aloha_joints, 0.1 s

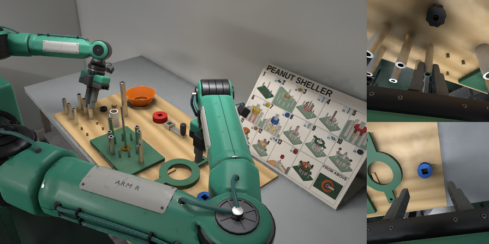R joints 89 73 -85 118 -88 94 -125, 483 -381 150, 0 0 -100, -17 -98 0, 70. L joints 80 43 -87 94 105 -100 60, 535 226 73, -43 -6 -90, 14 -99 0, 14. Torso joints 627. Camera -71 -777 723, 63 55 -54, 66 -75 1
[1.399, 0.758, -1.518, 1.634, 1.827, -1.746, 1.043, 0.13, 1.546, 1.279, -1.477, 2.062, -1.543, 1.634, -2.182, 0.64, 0.627]

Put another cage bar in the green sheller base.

[1.415, 0.761, -1.507, 1.640, 1.842, -1.765, 1.052, 0.10, 1.546, 1.280, -1.477, 2.063, -1.542, 1.634, -2.182, 0.64, 0.627]
